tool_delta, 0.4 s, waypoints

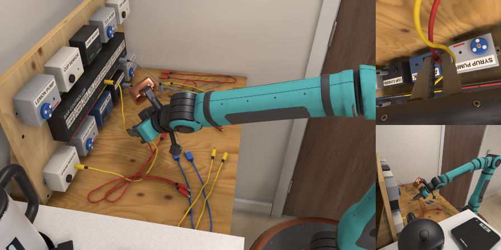R -157 654 749, -67 62 41, -52 0 -85, 12. Camera 738, -1 65 76, 100 1 0

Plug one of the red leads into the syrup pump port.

R497508520485500488489
